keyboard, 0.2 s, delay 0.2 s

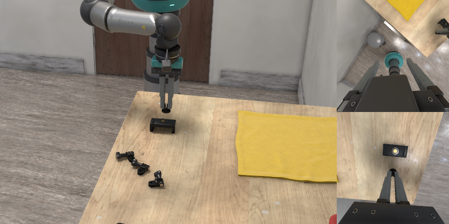R 9 737 1386, 0 100 0, -99 0 12, 9. L 219 483 1623, 0 100 0, -80 0 -60, 80. Camera 1665, 1 48 88, 100 -2 0

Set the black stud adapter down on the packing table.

R> f6 x9
